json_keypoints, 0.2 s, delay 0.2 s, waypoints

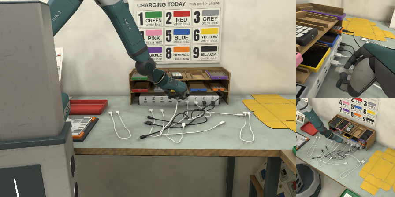R 247 -537 866, 51 -18 -84, -35 -94 -1, 5, tips 18 32 107, 18 59 109, 6 46 62. Base. Camera -742 -263 1178, 95 -14 -29, -15 -99 -3
{"arm": {"points": [185.3, -514.7, 967.1, 251.0, -525.1, 866.4, 242.3, -548.5, 866.3], "thumb": [18.3, 32.3, 107.0], "index": [18.1, 58.8, 108.5], "middle": [6.3, 45.8, 61.7]}, "base": [0.0, 0.0, 0.000]}

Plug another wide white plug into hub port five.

{"arm": {"points": [186.9, -521.0, 947.9, 251.9, -533.5, 847.3, 245.0, -552.3, 847.2], "thumb": [18.5, 42.9, 101.1], "index": [20.0, 48.3, 102.7], "middle": [6.3, 45.8, 61.6]}, "base": [-0.8, 0.0, 0.000]}
